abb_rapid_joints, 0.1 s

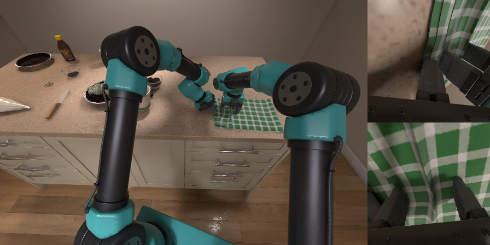R joints -25 54 82 -24 56 24, 692 8 932, 1 -2 -100, 29 -96 2, 69. L joints -7 42 93 39 36 -9, 667 88 932, 21 -67 -71, 21 -68 71, 0. Camera 44 27 1500, 63 23 -74, 35 -94 0
T_ROB_R: MoveAbsJ [-25.3,53.7,81.7,-23.8,55.6,23.7], vmax, fine, tool0;
T_ROB_R: g_MoveTo 68.9;
T_ROB_L: MoveAbsJ [-6.5,42.3,92.6,38.6,35.8,-8.7], vmax, fine, tool0;
T_ROB_L: g_MoveTo 0.0;

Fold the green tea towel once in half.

T_ROB_R: MoveAbsJ [-24.8,53.7,81.8,-24.1,55.4,23.4], vmax, fine, tool0;
T_ROB_R: g_MoveTo 57.7;
T_ROB_L: MoveAbsJ [-6.5,42.4,92.6,38.4,35.6,-8.7], vmax, fine, tool0;
